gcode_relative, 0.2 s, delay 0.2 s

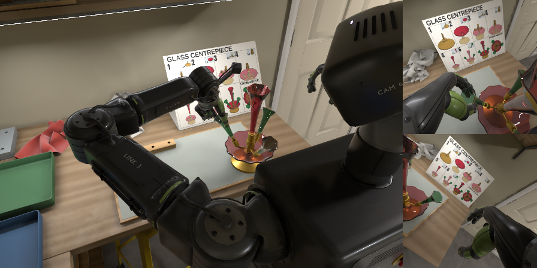R 409 -325 247, 0 0 -100, 100 8 0, 66, tips 15 6 125, 24 87 126, 7 87 125, -10 40 66, -21 39 59. L 483 -10 178, -21 -40 -89, -98 3 22, 19, tips 15 -28 124, 24 -63 125, 7 -62 125, -10 -43 55, -22 -42 51. Base. Camera -135 324 700, 71 -30 -63, -39 -92 0

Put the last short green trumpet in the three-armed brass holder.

T1 G91 G1 X0.0 Y0.0 Z0.0 A0.0 B0.0 C0.0 S65.2
T2 G91 G1 X-0.8 Y-1.2 Z-3.5 A0.0 B0.0 C0.0 S4.4
